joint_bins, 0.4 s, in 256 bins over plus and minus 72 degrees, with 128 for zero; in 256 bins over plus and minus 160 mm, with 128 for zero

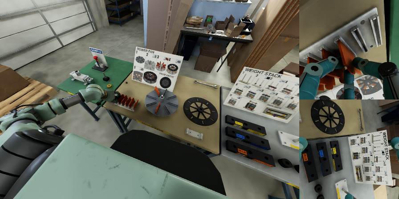R joints 2 79 41 118 -118 111 -151, 403 -449 445, 62 26 -74, 67 -66 33, 142, tips 0 -82 147, 71 41 147, -71 41 147. L joints 8 66 -28 106 60 -57 -45, 478 437 56, 56 -4 -83, 7 100 -1, 13, tips 0 15 146, 12 -7 147, -12 -7 147. Torso joints 429. Base. Head 19 52. Camera 94 24 677, 57 20 -79, 33 -94 0

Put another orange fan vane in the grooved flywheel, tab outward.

128 128 128 128 128 128 128 255 128 128 128 128 128 128 128 128 128 128 128 128 128 128 128 128 0 128 126 129 125 129 128 132 131 128 128 128 128 128 128 128
